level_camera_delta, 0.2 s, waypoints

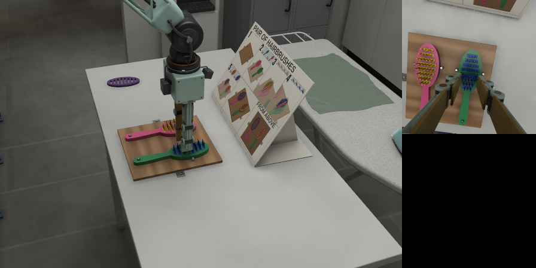R -41 831 1083, -1 100 0, 33 0 -94, 41. Base. Camera 1779, 1 60 80, 100 -1 0

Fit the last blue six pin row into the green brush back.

R500508500500500500490 B500500500
